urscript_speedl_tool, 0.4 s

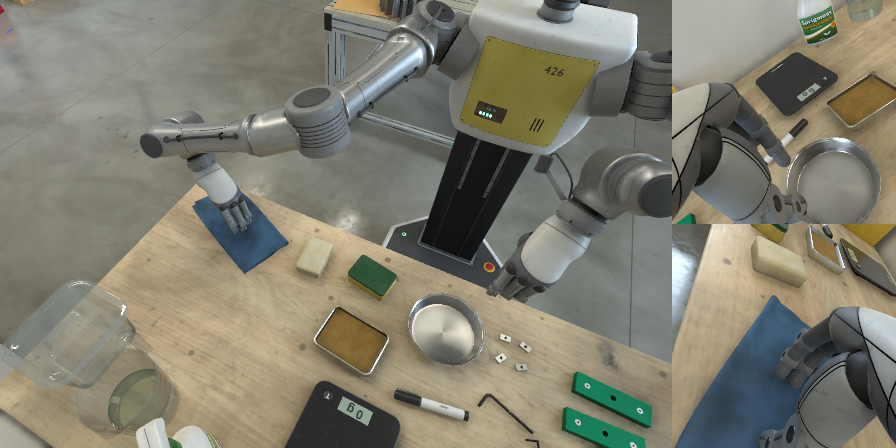R -242 737 574, 1 100 0, 64 0 -77, 49, tips 13 18 134, 25 83 135, 6 84 135, -11 84 132. L 283 565 303, -14 99 10, 63 0 78, 17, tips 15 -28 134, 16 -74 136, 7 -47 80, -11 -43 71. Camera 759, 1 80 60, 100 -1 0

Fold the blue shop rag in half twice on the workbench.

speedl(in_tool([0.003, 0.000, 0.007, 0.00, 0.00, 0.00]), a=5) # right
rq_move(135) # right
set_thumb([0.000, 0.000, 0.000]) # right
set_index([0.000, 0.000, 0.000]) # right
set_middle([0.000, 0.000, 0.000]) # right
set_ring([0.000, 0.000, 0.000]) # right
speedl(in_tool([0.000, 0.000, 0.000, 0.00, 0.00, 0.00]), a=5) # left
rq_move(214) # left
set_thumb([0.000, 0.000, 0.000]) # left
set_index([0.000, 0.000, 0.000]) # left
set_middle([0.000, 0.000, 0.000]) # left
set_ring([0.000, 0.000, 0.000]) # left
